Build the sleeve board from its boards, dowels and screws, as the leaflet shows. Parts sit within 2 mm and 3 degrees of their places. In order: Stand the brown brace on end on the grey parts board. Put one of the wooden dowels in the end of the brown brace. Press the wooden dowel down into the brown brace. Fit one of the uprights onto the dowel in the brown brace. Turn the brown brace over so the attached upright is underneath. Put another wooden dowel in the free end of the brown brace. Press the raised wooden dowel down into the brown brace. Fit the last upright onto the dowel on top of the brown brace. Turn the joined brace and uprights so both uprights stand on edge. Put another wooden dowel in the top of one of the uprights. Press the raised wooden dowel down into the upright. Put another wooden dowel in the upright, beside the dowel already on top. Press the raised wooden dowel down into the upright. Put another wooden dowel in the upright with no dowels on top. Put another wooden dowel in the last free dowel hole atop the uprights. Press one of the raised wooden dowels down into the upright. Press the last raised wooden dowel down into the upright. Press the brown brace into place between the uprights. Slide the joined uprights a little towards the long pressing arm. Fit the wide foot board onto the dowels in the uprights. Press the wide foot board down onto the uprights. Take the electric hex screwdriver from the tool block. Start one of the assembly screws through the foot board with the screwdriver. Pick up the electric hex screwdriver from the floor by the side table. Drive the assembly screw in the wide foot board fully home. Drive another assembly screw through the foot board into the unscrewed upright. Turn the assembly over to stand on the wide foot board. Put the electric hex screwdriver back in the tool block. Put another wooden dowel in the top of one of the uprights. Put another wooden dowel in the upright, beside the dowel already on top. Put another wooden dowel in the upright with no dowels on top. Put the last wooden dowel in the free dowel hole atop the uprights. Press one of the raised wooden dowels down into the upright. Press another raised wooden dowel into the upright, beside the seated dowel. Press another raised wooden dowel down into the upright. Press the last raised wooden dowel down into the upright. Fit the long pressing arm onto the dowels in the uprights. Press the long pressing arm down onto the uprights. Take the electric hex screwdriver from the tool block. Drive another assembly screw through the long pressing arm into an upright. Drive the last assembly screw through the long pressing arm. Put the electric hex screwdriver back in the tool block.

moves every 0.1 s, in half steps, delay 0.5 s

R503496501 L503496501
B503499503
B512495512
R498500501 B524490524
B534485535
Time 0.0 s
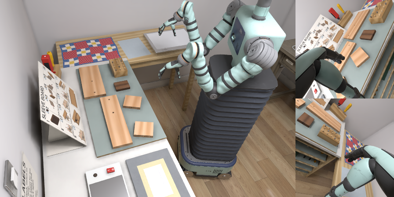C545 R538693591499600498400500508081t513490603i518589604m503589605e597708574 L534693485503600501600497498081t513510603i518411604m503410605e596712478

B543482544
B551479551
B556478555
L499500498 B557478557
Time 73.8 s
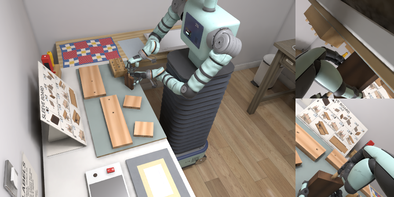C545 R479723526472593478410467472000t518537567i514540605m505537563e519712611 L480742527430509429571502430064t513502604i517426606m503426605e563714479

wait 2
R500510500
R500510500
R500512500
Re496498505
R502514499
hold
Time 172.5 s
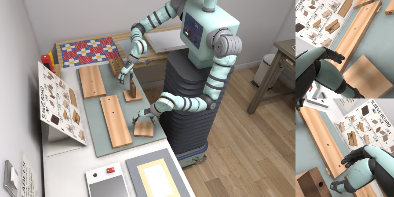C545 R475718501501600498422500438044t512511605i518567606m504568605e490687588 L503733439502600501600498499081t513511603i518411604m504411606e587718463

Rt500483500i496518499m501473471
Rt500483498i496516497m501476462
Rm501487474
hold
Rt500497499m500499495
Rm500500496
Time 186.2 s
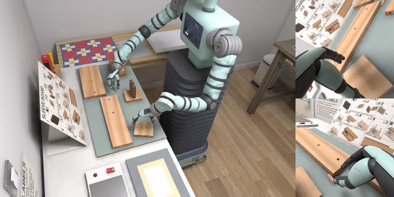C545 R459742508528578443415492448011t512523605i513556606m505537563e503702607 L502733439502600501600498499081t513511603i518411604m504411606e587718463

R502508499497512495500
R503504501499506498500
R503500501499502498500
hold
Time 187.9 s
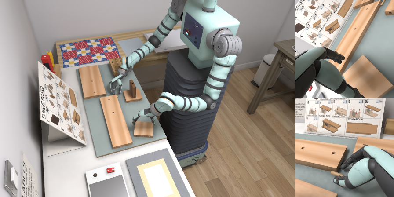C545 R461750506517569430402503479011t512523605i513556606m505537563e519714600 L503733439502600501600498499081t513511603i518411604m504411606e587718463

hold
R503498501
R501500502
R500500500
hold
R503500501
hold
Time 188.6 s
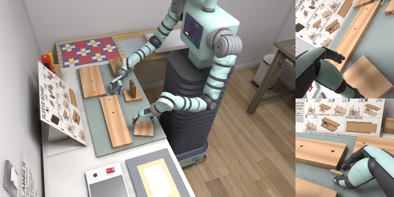C545 R461751506516570430402502479011t512523605i513556606m505537563e520714600 L503733439502600501600498499081t513511603i518411604m504411606e587718463

hold
hold
Rt499501499
hold
hold
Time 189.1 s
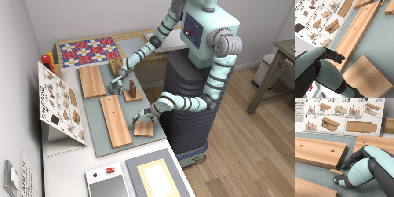C545 R461751506517570430402502479011t513523605i513556606m505537563e519714600 L503733439502600501600498499081t513511603i518411604m504411606e587718463

hold
Rt499500500
hold
hold
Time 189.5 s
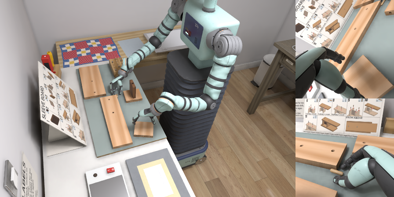C545 R461751506517570430402502479011t513523604i513556606m505537563e520714600 L503733439502600501600498499081t513511603i518411604m504411606e587718463

Ri499500499
hold
hold
hold
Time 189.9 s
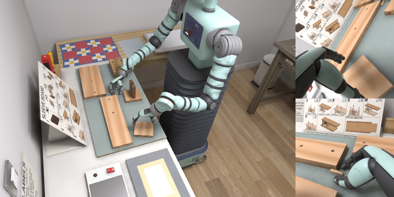C545 R461751506516570430402502479011t513523604i513556606m505537563e520714600 L503733439502600501600498499081t513511603i518411604m504411606e587718463

Rt500507499i501493499m500500498
Rt501513497i502487497m500500497
Rt501511497i502490497
Ri501495499m500500497
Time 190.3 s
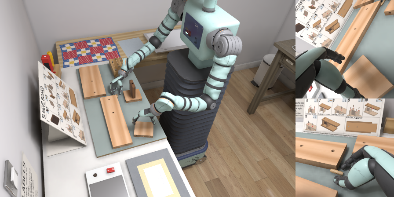C545 R461751506516570430402502479010t513523604i512556605m505537563e520714600 L503733439502600501600498499081t513511603i518411604m504411606e587718463

R501498502t499497501i499504501m500500497
R501500502t499496502i499504502
Rm500500498
Rt499498501
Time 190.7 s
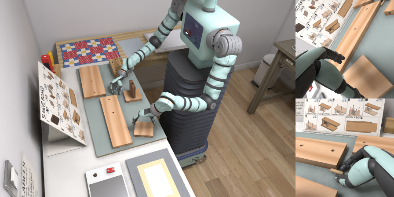C545 R461751506517570430402503479000t514532602i514546603m505537560e520714600 L503733439502600501600498499081t513511603i518411604m504411606e587718463

Rt499499500i500500501
Ri500499500
Rt499500500
Rt499502500i500498499
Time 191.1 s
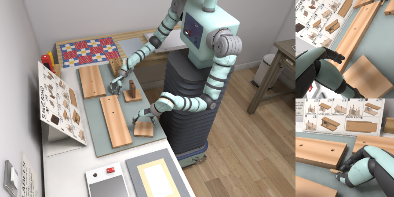C545 R461751506516570430402502479000t514531603i514549604m505537557e519714600 L503733439502600501600498499081t513511603i518411604m504411606e587718463

hold
Rm500500499
Ri500498500
hold
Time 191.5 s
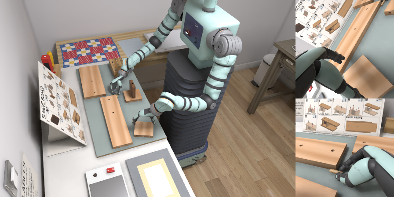C545 R461751506516570430402502479000t514530603i514549604m506537557e519714600 L503733439502600501600498499081t513511603i518411604m504411606e587718463

hold
Rt499503499i500497499m500501499
Rt500504499i501496499
R502498499t500505499m500501498
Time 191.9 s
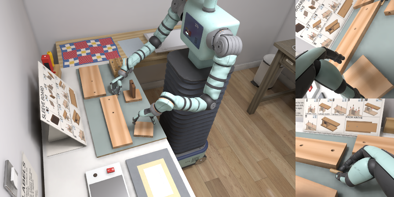C545 R461751506516570430402502479000t514531603i514548604m506537556e519714600 L503733439502600501600498499081t513511603i518411604m504411606e587718463

hold
hold
Ri500496499
hold
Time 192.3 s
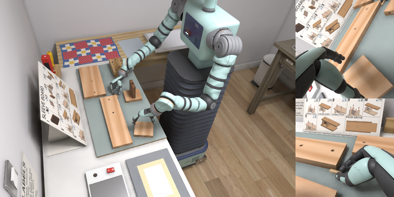C545 R461751506517570430402502479000t514531603i514547604m506537555e519714600 L503733439502600501600498499081t513511603i518411604m504411606e587718463

Rm500500499
Rt500505498i501495498
hold
hold
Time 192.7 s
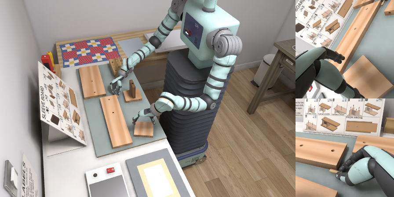C545 R461751506516570430402502479000t514532603i514547604m506538554e520714600 L503733439502600501600498499081t513511603i518411604m504411606e587718463

R503492501
R504488502t499503499i500497499m500500501
R504482502t499500501i500500501m500500502
R501476502m500499503
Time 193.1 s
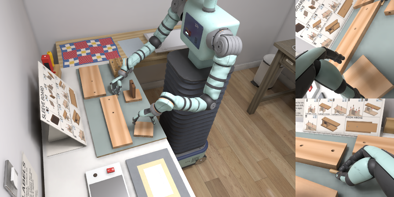C545 R461751506516570430402502479000t514532603i514546604m506538553e520714600 L503733439502600501600498499081t513511603i518411604m504411606e587718463

R498476501m500499503
R501498502t500500501i500499501m500499508
Rt500502501i500497501
Rt500503501i500496500
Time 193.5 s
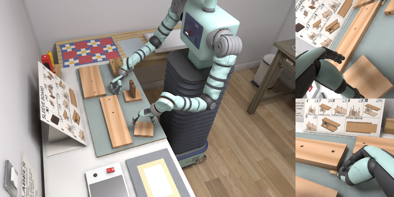C545 R461749506516570430402503479000t513534603i514545604m506538553e520714600 L502733439502600501600498499081t513511603i518411604m504411606e587718463

Rt500501500i500498499
Rt500505498i501493498m500500499
Rt500505498i501495498m500500498
Rt500506498
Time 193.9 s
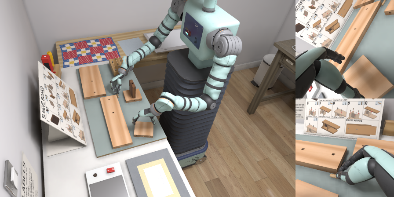C545 R461748506517570430402503479000t513534605i514545606m506536561e520714601 L503733439502600501600498499081t513511603i518411604m504411606e587718463

Rm500500498
Rt500504499i500499500
Rm499500500
Rt500505499m500500501
Rt501507499i501496499
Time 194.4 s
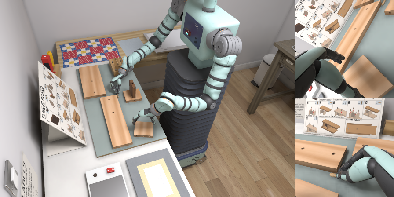C545 R461748506516570430402502479000t513533605i514541605m506536560e520714601 L503733439502600501600498499081t513511603i518411604m504411606e587718463

Rt501505499i501497499
Rt501500499i500502500m500500501
Rt500493499i498508500m500500502
Rt500491499i498511500
hold
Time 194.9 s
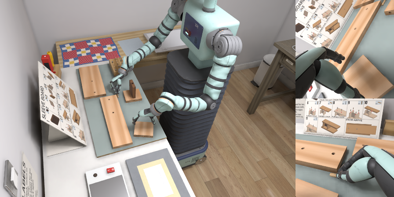C545 R461748506516570430402502479000t512534605i514543605m506536560e520714601 L503733439502600501600498499081t513511603i518411604m504411606e587718463

hold
hold
hold
hold
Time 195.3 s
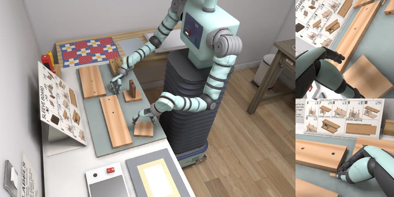C545 R461748506516570430402502479000t513530604i513548606m506536562e520714601 L503733439502600501600498499081t513511603i518411604m504411606e587718463

R503496501500502500500
R503498498500506500500
R504498495500508500500
R503500498500510500500
R504502500498508501500
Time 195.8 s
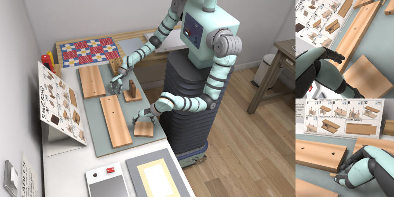C545 R461748506516570430402502479007t513525604i513554605m506537562e520714601 L503733439502600501600498499081t513511603i518411604m504411606e587718463

R503504498498504501500
R502506499500502500500
R503506501
R503504501
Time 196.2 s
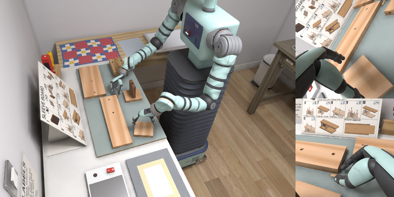C545 R461748505513570429401503485007t513525604i513554605m506537562e523716598 L503733439502600501600498499081t513511603i518411604m504411606e587718463

hold
R501498502
hold
hold
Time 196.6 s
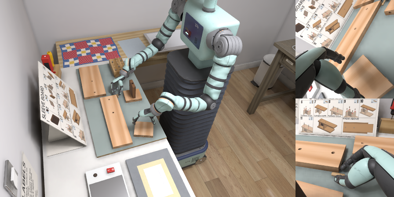C545 R462750505511569429401503487007t513525604i513554605m506537562e525717597 L502733439502600501600498499081t513511603i518411604m504411606e587718463

hold
R501498502
R501500502
R501502502
hold
R503502501
hold
Rt499499501
